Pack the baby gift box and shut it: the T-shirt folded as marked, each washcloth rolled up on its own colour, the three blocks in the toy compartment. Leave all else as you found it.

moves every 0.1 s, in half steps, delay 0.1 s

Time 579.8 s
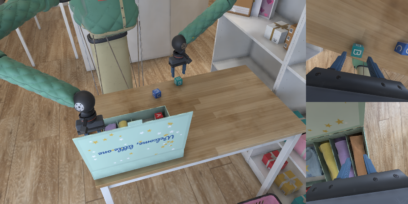C542 R422706413508597479403503475038e311606465 L527722551498600504409500459062e615608619

hold
hold
hold
L497496503
hold
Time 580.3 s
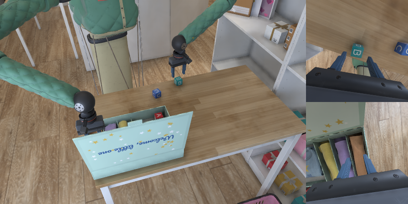C542 R422706412508598479403503475038e311606465 L527722551498600504409500459062e615608619

hold
hold
L500522500
L499546498500500500496
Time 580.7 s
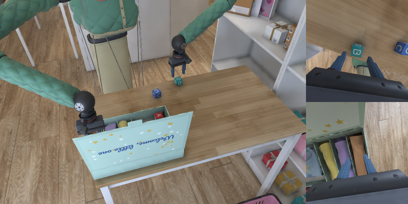C542 R422706412508598479403503475038e311606465 L526724551498600504409500459062e614609618

L502550499e493536483
L501540502e495538495
L501528502e495530495
L498518501e495520489
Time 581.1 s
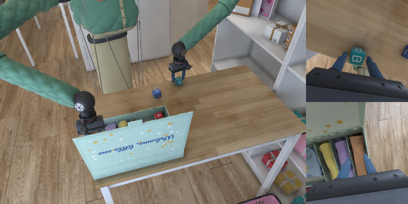C542 R422706412508598479403503475038e311606465 L527733551498600504409500459058e614614617

hold
hold
hold
L499498502500500500485
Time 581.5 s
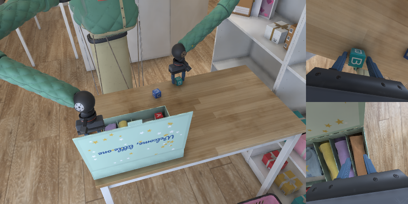C542 R422706412508598479403503475038e311606465 L527734551498600504409500459058e613617617

hold
hold
hold
L501498502500500500488
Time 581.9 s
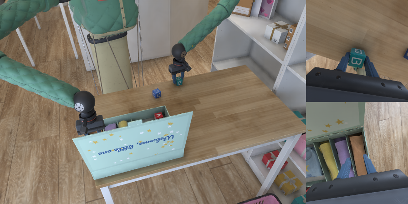C542 R422706412508598479403503475038e311606465 L527734551498600504409500459043e613617617

hold
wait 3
L498498501500500500490
hold
hold
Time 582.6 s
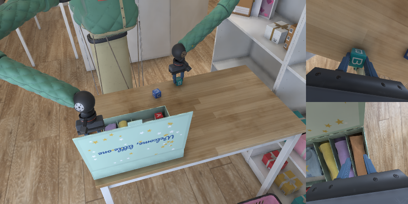C542 R422706412508598479403503475038e311606465 L527734551498600504409500459038e613617617

hold
L496470501
L495444497
L493434491500502500500
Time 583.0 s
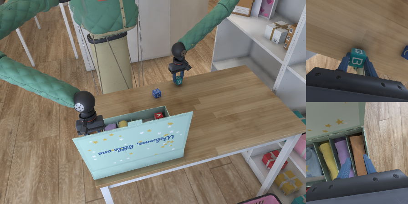C542 R423706412508598479403503475038e311606465 L526731550498600504409500459038e613616618

L490440486e502472485
L489450484e500476477
L488462479500502500500e498482469
L486474473500504500500
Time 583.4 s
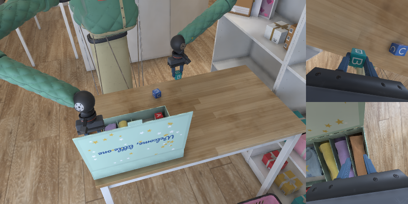C542 R422706412508598479403503475038e311606465 L524719547498600504408500460038e614610617

L480478464
L472480452499504498500
L467482441
L459482426500504500500
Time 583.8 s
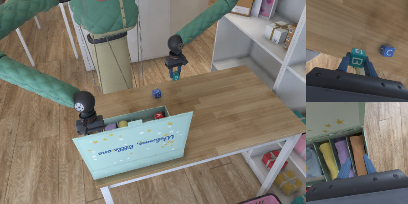C542 R422706412508598479403503475038e311606465 L520715538499600504407500463038e613609608

L454484417500504500500e469500397
L451488414498504501500e462500394
L447490409498504501500e455502392
L446492409498504501500e452502395
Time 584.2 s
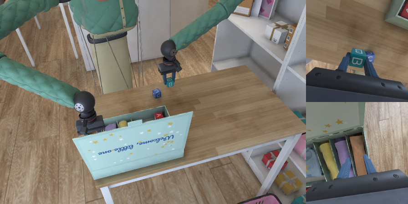C542 R422706412508598480403503475038e311606465 L510712519499600504406500465038e606609588

L443492408498504501500
L448492411500504500500
L456492417500504500500
L461492426498504501500
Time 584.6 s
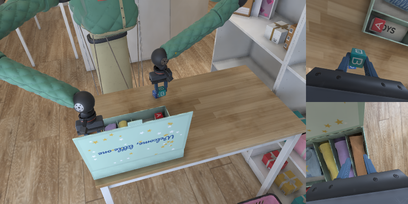C542 R422706412508598480403503475038e311606465 L497711497499600505405501468038e594610563

L463494434498504501500e455504436
L467496441
L473498447498502501500
L472504454
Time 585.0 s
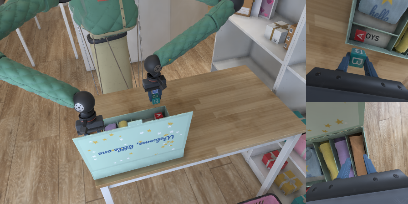C542 R422706412508598479403503475038e311606465 L490711484499600505405500470038e587610554

L471508456
L476510459500502500500
L480510460e463516463
L481514462e463516465
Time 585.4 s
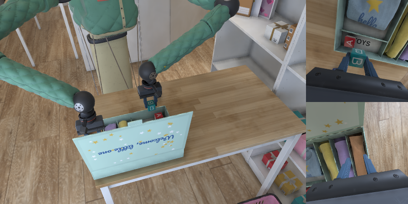C542 R422706412508598479403503475038e311606465 L485713474499600505404500471038e580612546

L483516467e464516467
L489510482498502501500e475514478
Le489508491
hold
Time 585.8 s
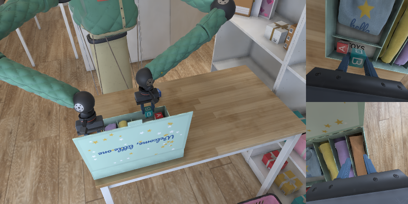C542 R422707412508598480403503475038e311606465 L482716468499600504404500472038e575614540

hold
hold
hold
hold
L503498503
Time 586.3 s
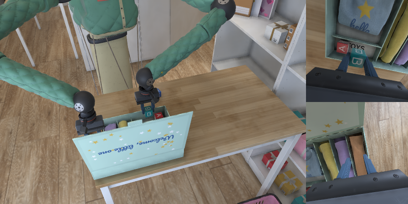C542 R422706412508598479403503475038e311606465 L482716468499600504404500472038e575614540

hold
hold
hold
L501508504
L502520506
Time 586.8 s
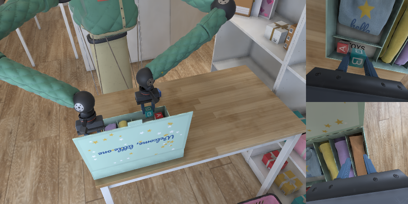C542 R422706412508598479403503475038e311606465 L482716469499600504404500472038e575614541

L502528508
L502526506
L501530504
L499534504
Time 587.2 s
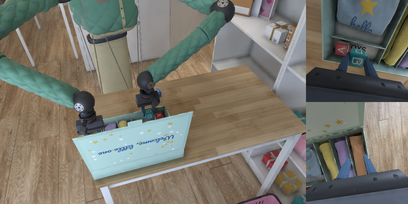C542 R422706412508598479403503475038e311606465 L482722469499600504404500472038e574617541

L499536504
L501534502
L501526502
L501516502500500500508e485514490
